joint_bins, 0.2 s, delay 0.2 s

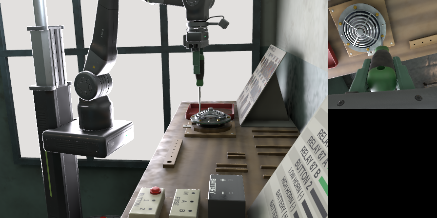R joints 5 25 74 0 81 -8, 541 -109 224, 0 0 -100, 5 -100 0, 31. Torso joints 424. Base. Camera 893 -1253 378, -38 90 -23, 92 38 -4

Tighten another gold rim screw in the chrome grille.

129 129 127 128 129 45 50 128 128 128 128
